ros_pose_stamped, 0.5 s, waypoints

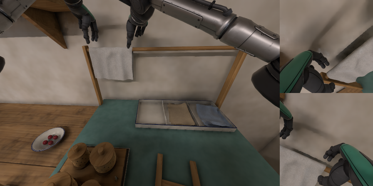R 636 178 402, 39 39 -83, 88 12 46, 48, tips 15 16 125, 23 79 126, 6 78 125, -10 40 66, -22 39 59. L 627 366 411, 8 18 -98, -99 -14 -10, 48, tips 15 -15 124, 23 -78 125, 6 -78 125, -10 -40 66, -21 -39 60. Base. Head 13 24. Camera 147 20 430, 83 20 -51, 22 -98 -3
right_pose: {position: {x: 0.6362, y: 0.1781, z: 0.4017}, orientation: {x: 0.597, y: 0.749, z: 0.287, w: 0.029}}
right_gripper: {position: 0.0480}
right_thumb: {thumb_x: 0.0147, thumb_y: 0.0155, thumb_z: 0.1246}
right_index: {index_x: 0.0235, index_y: 0.0786, index_z: 0.1258}
right_middle: {middle_x: 0.0062, middle_y: 0.0784, middle_z: 0.1253}
right_ring: {ring_x: -0.0099, ring_y: 0.0400, ring_z: 0.0659}
right_little: {little_x: -0.0216, little_y: 0.0389, little_z: 0.0592}
left_pose: {position: {x: 0.6265, y: 0.3656, z: 0.4110}, orientation: {x: -0.753, y: 0.651, z: 0.029, w: 0.093}}
left_gripper: {position: 0.0481}
left_thumb: {thumb_x: 0.0148, thumb_y: -0.0153, thumb_z: 0.1240}
left_index: {index_x: 0.0234, index_y: -0.0784, index_z: 0.1252}
left_middle: {middle_x: 0.0064, middle_y: -0.0785, middle_z: 0.1255}
left_ring: {ring_x: -0.0099, ring_y: -0.0403, ring_z: 0.0661}
left_little: {little_x: -0.0212, little_y: -0.0387, little_z: 0.0597}
base: {forward: 0.0000, left: 0.0000, turn_left: 0.000}
head: {pan: 0.219, tilt: 0.419}

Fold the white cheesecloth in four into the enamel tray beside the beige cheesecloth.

right_pose: {position: {x: 0.6601, y: 0.1871, z: 0.3873}, orientation: {x: 0.597, y: 0.747, z: 0.289, w: 0.029}}
right_gripper: {position: 0.0477}
right_thumb: {thumb_x: 0.0148, thumb_y: 0.0158, thumb_z: 0.1246}
right_middle: {middle_x: 0.0062, middle_y: 0.0787, middle_z: 0.1253}
right_ring: {ring_x: -0.0099, ring_y: 0.0400, ring_z: 0.0660}
right_little: {little_x: -0.0212, little_y: 0.0390, little_z: 0.0593}
left_pose: {position: {x: 0.6477, y: 0.3719, z: 0.3926}, orientation: {x: -0.753, y: 0.651, z: 0.028, w: 0.095}}
left_gripper: {position: 0.0480}
left_thumb: {thumb_x: 0.0148, thumb_y: -0.0152, thumb_z: 0.1240}
left_ring: {ring_x: -0.0099, ring_y: -0.0404, ring_z: 0.0657}
left_little: {little_x: -0.0209, little_y: -0.0387, little_z: 0.0597}
base: {forward: -0.0001, left: 0.0001, turn_left: 0.000}
